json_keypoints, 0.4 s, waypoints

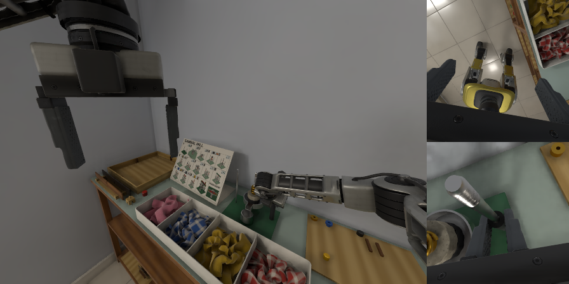R 544 -432 947, 31 -54 -79, -87 -50 0, 19. L 340 31 1316, 0 0 -100, 0 -100 0, 110. Base. Camera 129 -28 1388, 91 -28 -30, -29 -96 0
{"right": {"points": [506.8, -367.8, 1041.3, 560.4, -422.7, 947.0, 526.8, -441.9, 947.1]}, "left": {"points": [339.7, 31.1, 1435.6, 339.7, -33.9, 1315.6, 339.8, 96.1, 1315.6]}, "base": [0.0, 0.0, 0.000]}

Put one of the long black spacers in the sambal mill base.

{"right": {"points": [506.7, -367.5, 1039.1, 567.8, -418.5, 945.0, 519.4, -446.1, 945.1]}, "left": {"points": [339.1, 30.9, 1435.3, 339.1, -34.1, 1315.3, 339.2, 95.9, 1315.3]}, "base": [-0.2, 0.0, 0.000]}
